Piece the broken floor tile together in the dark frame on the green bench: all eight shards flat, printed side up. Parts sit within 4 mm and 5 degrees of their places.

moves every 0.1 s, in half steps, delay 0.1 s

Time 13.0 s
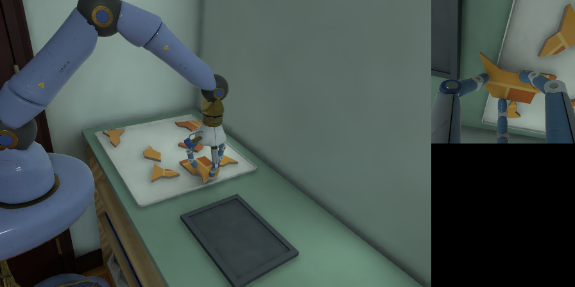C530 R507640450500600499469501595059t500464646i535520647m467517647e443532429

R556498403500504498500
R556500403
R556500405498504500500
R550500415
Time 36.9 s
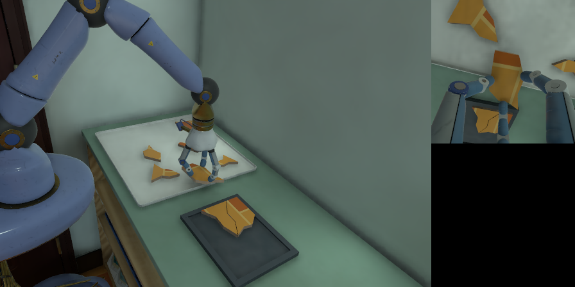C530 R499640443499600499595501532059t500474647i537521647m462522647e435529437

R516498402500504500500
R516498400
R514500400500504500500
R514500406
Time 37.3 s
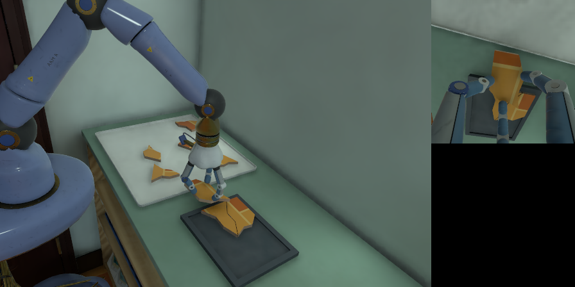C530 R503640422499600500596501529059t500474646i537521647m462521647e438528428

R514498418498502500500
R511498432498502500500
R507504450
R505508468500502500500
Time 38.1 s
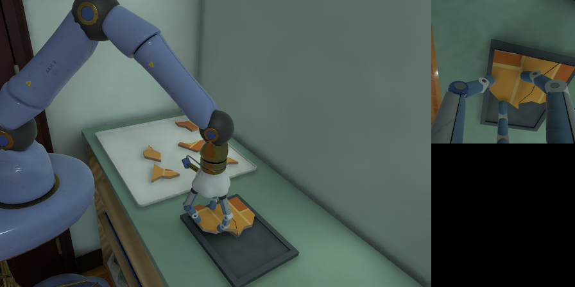C530 R506643400498600500596502527059t500474646i537521647m462521647e444531419

R500502500
hold
hold
hold
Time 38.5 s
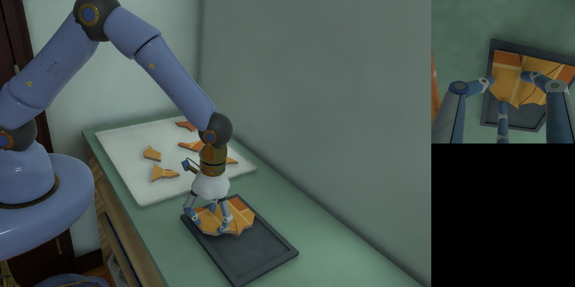C530 R506644400499600499596501527059t500474646i537521647m462521647e445531419

R500500498502502498500
R500504498502504498500
R500506498
R502508500
R502506500
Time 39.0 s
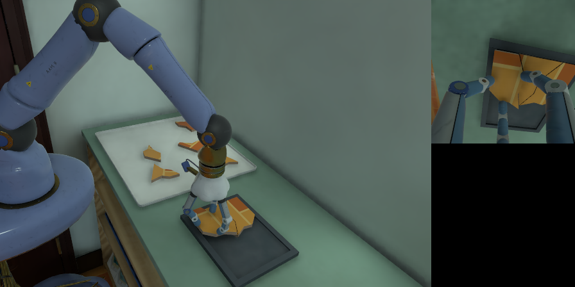C530 R506645399500600500597500525059t500474646i537521647m462521647e445532419

R504502502
R504500504
hold
R502498500
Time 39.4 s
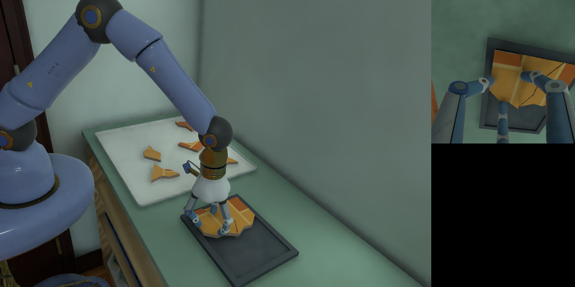C530 R507646400500600500597500525059t500474646i537521647m462521647e446532419

hold
hold
hold
R500502500500502498500
hold
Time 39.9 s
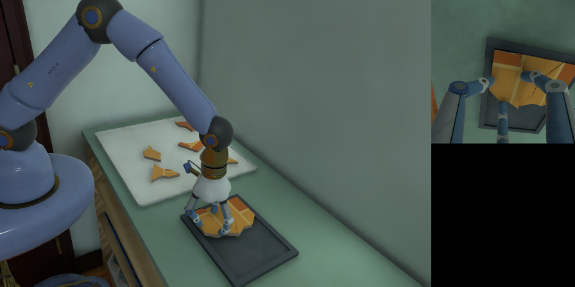C530 R508646400500600500597500525059t500474646i537521647m462521647e446533419

R498502500
R498504500e502502508
R500506500
R500504502
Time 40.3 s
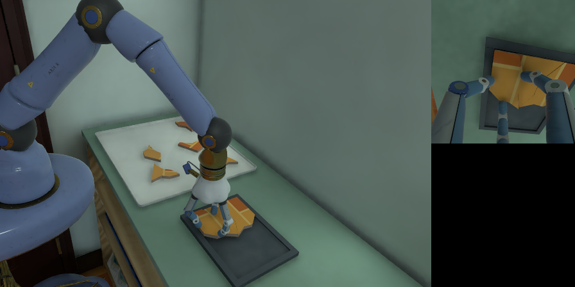C530 R507646400501600500597499524059t500474646i537521647m462521647e446533419

hold
R498500500
hold
hold
Rt500492500i508504500m492505500
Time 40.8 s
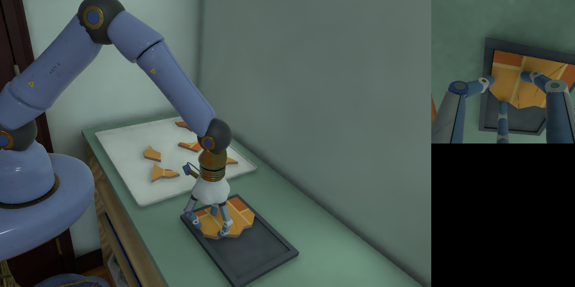C530 R507647400501600500597499524059t500474646i537522647m462521647e446533420

Rt500493499i509505500m491505500
Ri510506500m490506500
Rt500494500i510506500m495503500
Rt500498501i503502500m501499500
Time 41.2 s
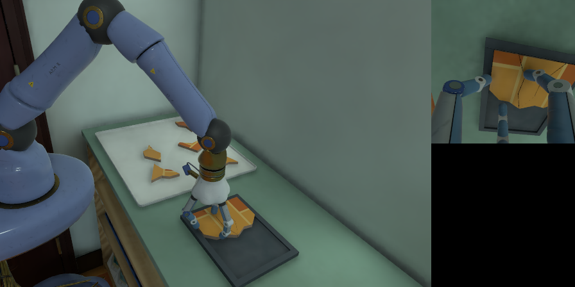C530 R507647400501600500597499524073t500468646i544525647m455525647e446533420

Rt500500501i497498500m503498500
Ri495497500m503498500
Ri494497500m502499500
Ri493496500
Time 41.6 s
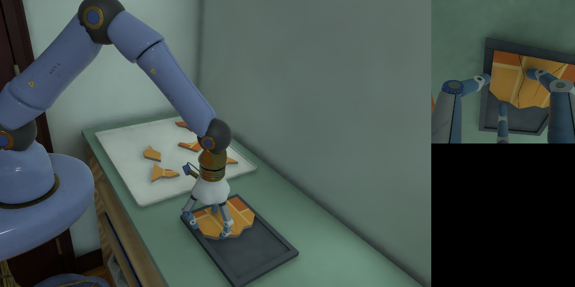C530 R507647400501600500597499524075t500466647i545526647m456524647e446533420

Ri492495500
Ri493496500
Ri496498500
Rt500490500i499500500m506497500
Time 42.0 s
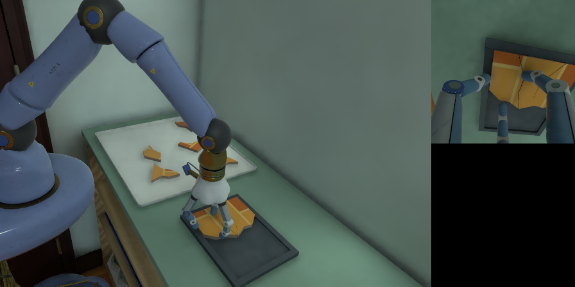C530 R507647400501600500597499524068t500467647i538522647m457524647e446533420

R500496500t500485500i505503499m501500499
R500492502t500481500i512507499m495504500
R502486516500502500500t500486500m492505500
R503480532500504500500i507504500m494504500
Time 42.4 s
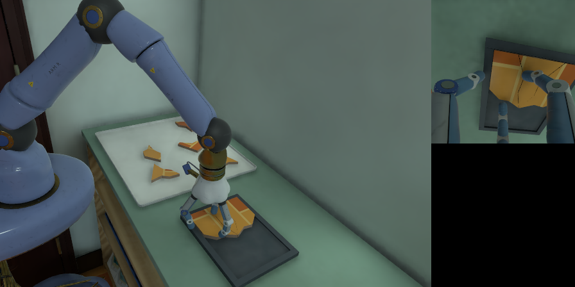C530 R507646400501600500597499524079t500453647i541524647m458524647e446533420

R507474550500508500500i502501500
R509470564500512500500
R510476582500516502500
R512484592500518502500
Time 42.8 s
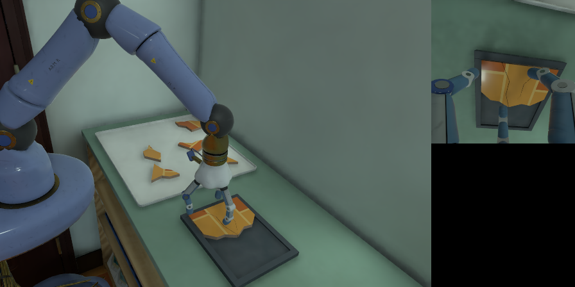C530 R509641410501600500598499519094t500445647i548528646m452528647e443531425

R514492598500518500500
R514498600500518500500
R512500600502516500500
R514500600502516500500
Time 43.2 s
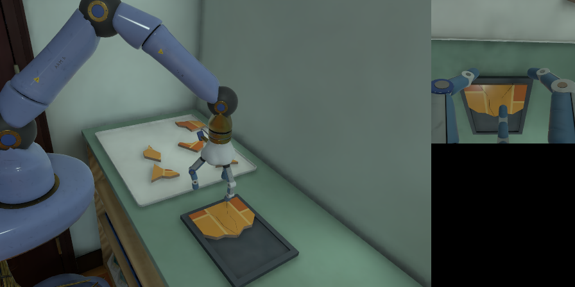C530 R511639431500600499600500505094t500445647i548528646m452528647e442533435

R512500600502518500500
R512502600500518502500
R512500600500518500500
R512498598502516500500
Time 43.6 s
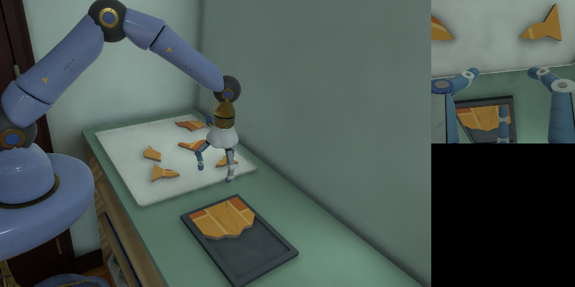C530 R514639452499600499600501492094t500445647i548528646m452528647e443538445

R510498588502514500500
R511502574500514500500
R507510556500510500500
R505518538502506500500
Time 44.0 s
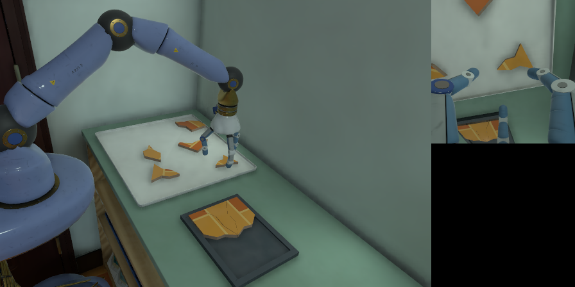C530 R517639471499600499598501481094t500445647i548528646m452528647e444546453

R504520522502504498500
R502516510
R500512502
R502508500
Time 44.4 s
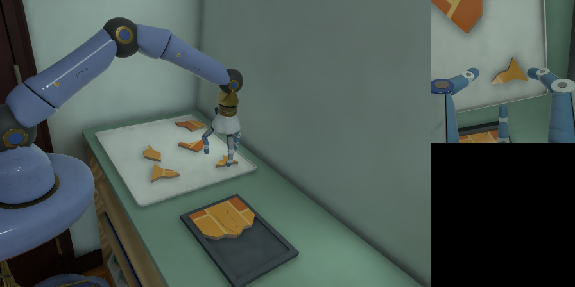C530 R517643477499600500597501477094t500445647i548528646m452528647e445550456

R502504500
hold
hold
Rt500512500i501500500m509495500
Rm508495500
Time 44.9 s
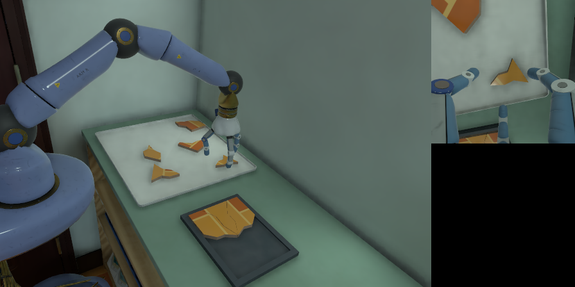C530 R518644477499600500597501477094t500445647i548528646m452528647e445550456

Rt500511500m507496500
Rt500510501m506496501
Rt500509501m506497501
Rt500509500m506497500
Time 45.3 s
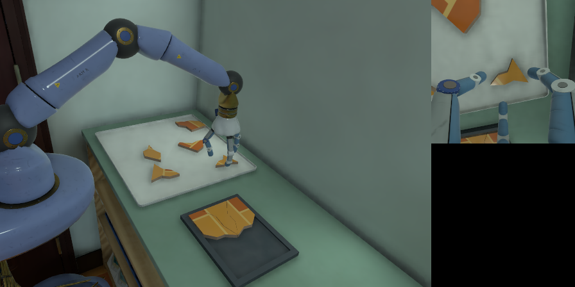C530 R518644477499600500597501477077t500460647i549528646m462522647e445550456

Rt500510499m507496500
Rt500511499m507496500
Rm506496500
Rm506496500
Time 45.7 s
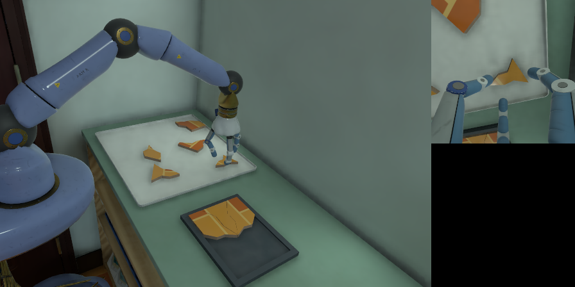C530 R518644477499600500597501477063t500473647i549528646m469518647e445550456

Rm506496500
Rm507496499
R498502500
R498508498
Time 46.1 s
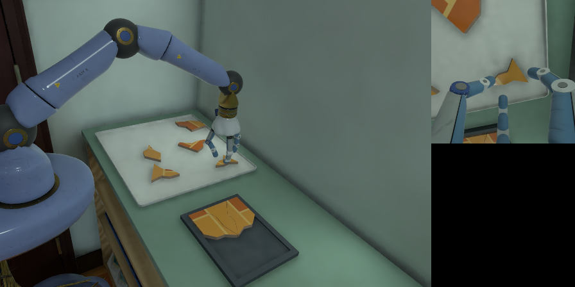C530 R518644477499600500597501477055t500476647i549528646m476513647e445550456

R498516498
R498520498500502502500
R498520498
R498514500500500500500
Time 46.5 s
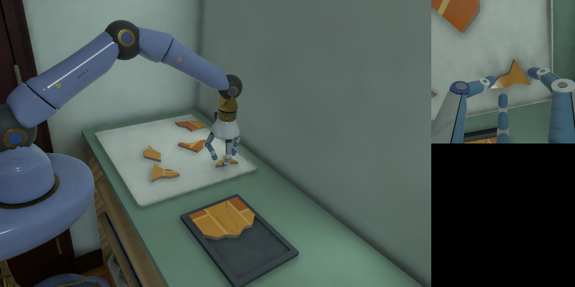C530 R517648477499600500597501477054t500476647i549528646m478512646e446551457

R500508500
hold
hold
hold
Rt500505500i495498500m504498500
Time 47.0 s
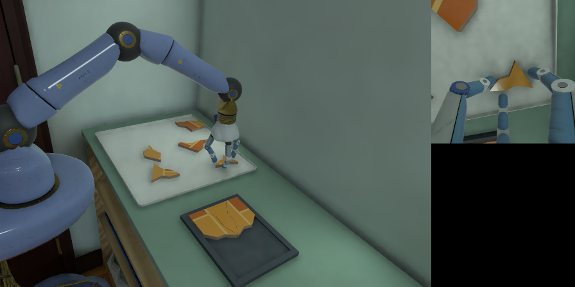C530 R517649477499600500597501477054t500476647i549528646m478512646e446552457

hold
Rt500505500i495498500m504498500
Rt500505500i496497500m504498500
Rt500505500i496497500m504498500
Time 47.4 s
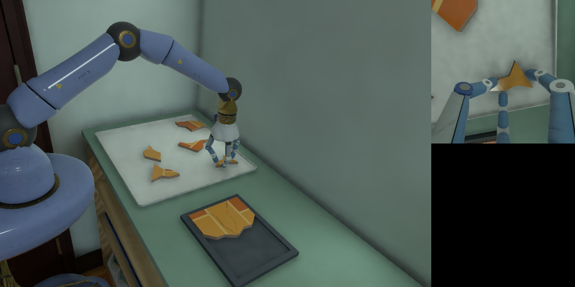C530 R517649477499600500597501477044t500481647i544526646m482510646e446552457

Rt500505500i496497500m504498500
Rt500500499i500500501m504498500
Rt500503499i497498500m503498499
Rt500506497i492495499m507496496
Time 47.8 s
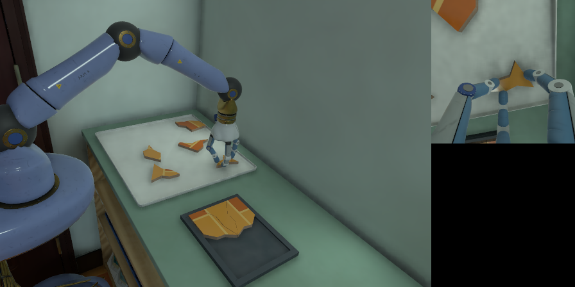C530 R517649477499600500597501477039t500484647i543524647m485509647e446552457

hold
Rt500505498i492496499m506496497
Rt500505498i493497499m506496497
Ri492496499m507496496
Rt500506498i491495499m508495496
Rt500507497i490495499m509494495
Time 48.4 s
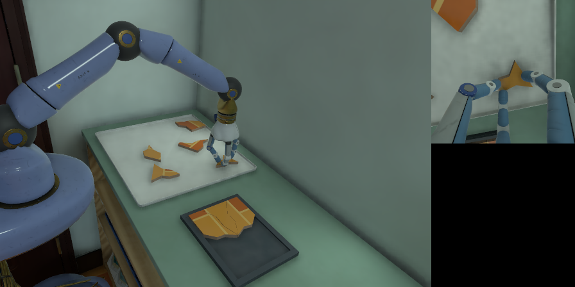C530 R517649477499600500597501477031t500488646i538522646m488507646e446552457

Rt500508496i489494498m510494494
Rt500509496i488493498m511493494
R500500500t500510495i486492497m512493492
R500498500i485492497m513492492
R500496500t500511494i484491496m515491491
R500494498t500512494i483490496
R500492500t500513493i482489495m517490489
R500488500t500509496i489493498m511493494
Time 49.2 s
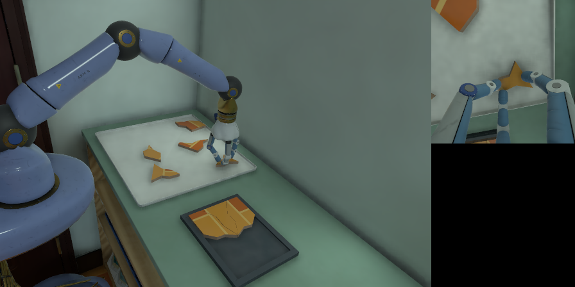C530 R517648477499600500597501477031t500488646i538522646m487507646e446552457

R500482496500498500500
R500478490500492500500
R500476482500484500500
R500476476500478500500
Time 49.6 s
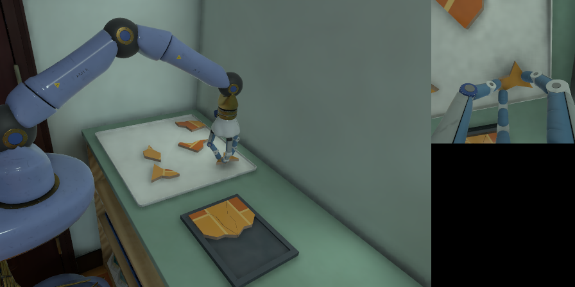C530 R517644475499600500598501481031t500487646i538522646m487507646e446550456

R501480468500470500500e496482486
R503484462500464500500t500509495i488492497m512493493
R501490458500462500500t500511494i485491496m514492491
R501494458500462500500t500512493i483490496m516491490
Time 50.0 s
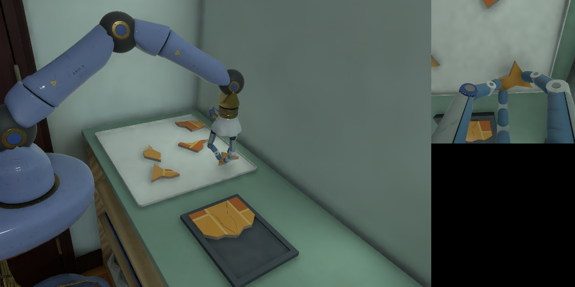C530 R517640468499600500600501504031t500487646i538522646m487507646e445546452

R503496458500462500500t500513493i482489495m517490489
R503498460498462502500
R503498458498462502500
R501500458500462500500
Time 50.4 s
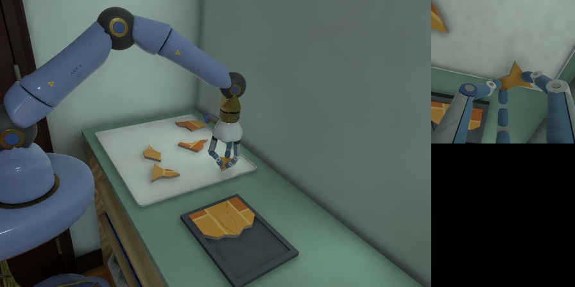C530 R518640459499600499595501532031t500487646i537523646m487507646e446542446

R501498458500462500500
R501498458500460500500
R501500456500460500500
R501500456500462500500
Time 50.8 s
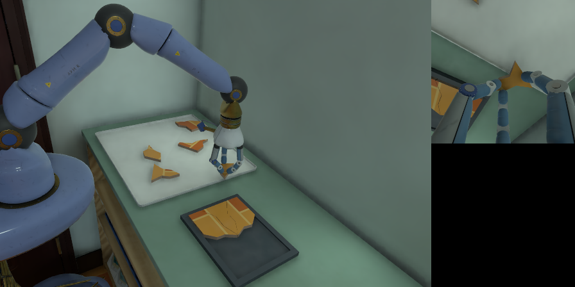C530 R518640450499600499581501559031t500487646i537523646m487507646e447540440

R503498458500462500500
R503498458500462500500
R501500458500462500500
R501500458500462500500
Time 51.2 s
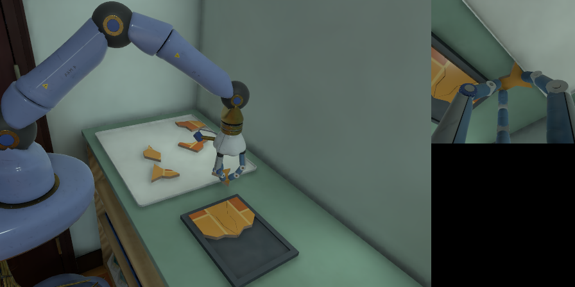C530 R519640441500600499561501579031t500487646i537523646m487507646e448538434

R503498458500462500500
R503498456500460500500
R501500456500460500500
R501500458500462500500
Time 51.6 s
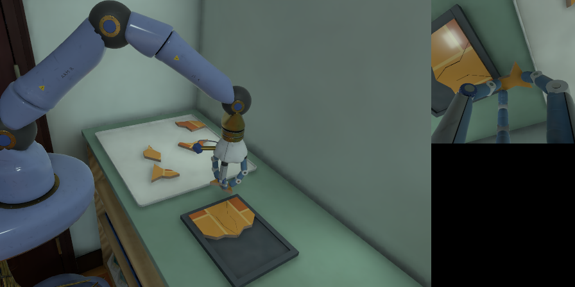C530 R519640431500600499535501593031t500487646i537523646m487507646e449536427

R501498458500462500500
R503498458500462500500
R503498458498462500500
R503500458498462500500
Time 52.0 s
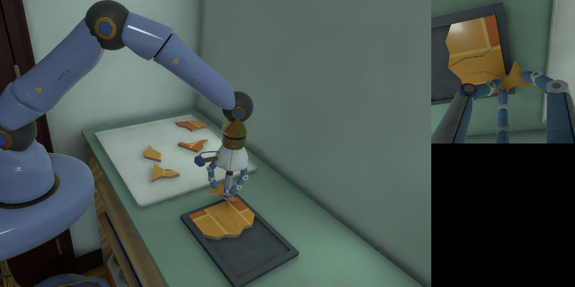C530 R520640422500600499508501600031t500487646i537523646m487507646e449536421

R503500458500460500500
R503500458500462500500
R501498458500462500500
R501498458500462500500
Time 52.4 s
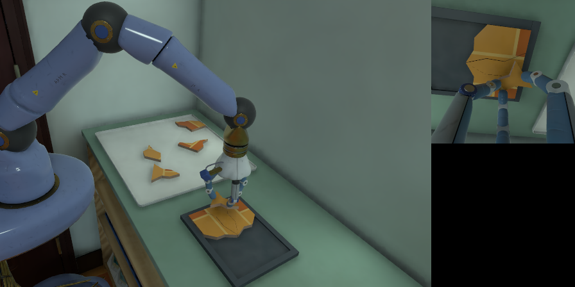C530 R520640413501600499479501598031t500487646i537523646m487507646e450536415

R501500456500462500500
R501500458500462500500
R501500458500460500500
R501500458500460500500
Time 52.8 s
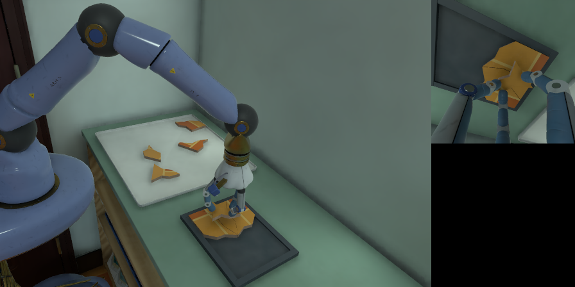C530 R521640405501600499451501587031t500487646i537523646m487507646e450536408

R501500458500462500500
R501498458500462500500e500504478
R501498460500464500500
R501500466500468500500
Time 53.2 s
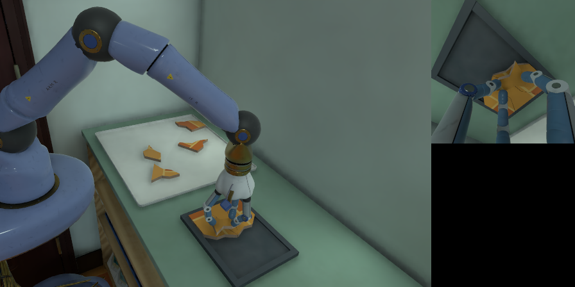C530 R521640395501600500428501570031t500487646i537523646m487507646e450537402

R501502472500474500500
R502506480500482500500
R502510486500488500500
R500512494
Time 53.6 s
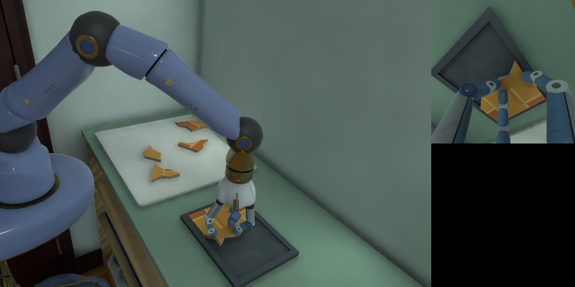C530 R521641390501600500417501556031t500487646i537523646m487507646e450538398

R500512498
R500512498
R500508498500498500500
hold
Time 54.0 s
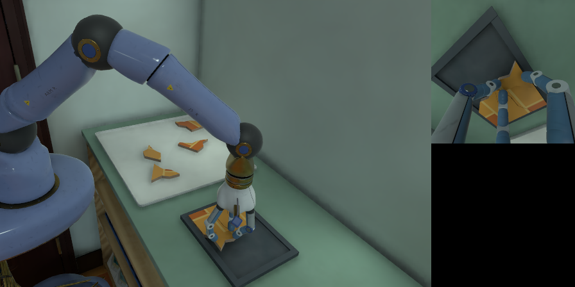C530 R521643389501600500416501555031t500488646i537523646m487507646e451539397

hold
R500504502498498500500
R500508502498494500500
R500510502
